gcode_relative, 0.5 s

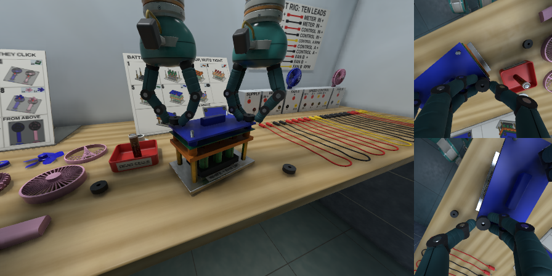R 467 -127 124, 0 0 -100, 63 77 0, 20, tips 0 -21 146, 12 16 146, -12 17 147. L 464 26 124, 0 0 -100, 19 98 0, 18, tips 0 19 146, 12 -17 147, -12 -16 146. Head -6 25. Camera 195 -10 199, 90 -9 -42, -10 -99 0

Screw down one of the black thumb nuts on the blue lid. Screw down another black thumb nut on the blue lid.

T1 G91 G1 X-0.5 Y0.7 Z-0.1 A-0.1 B0.0 C-63.7 S1.1
T1 M100 (thumb) 0.0 13.9 -4.0
T1 M100 (index) 0.0 -5.7 -2.6
T1 M100 (middle) 0.0 -5.9 -2.5
T2 G91 G1 X-0.5 Y-0.8 Z-0.8 A0.0 B0.0 C-64.0 S0.5
T2 M100 (thumb) 0.0 -5.6 -2.4
T2 M100 (index) 0.0 4.2 -1.1
T2 M100 (middle) 0.0 4.8 -1.3
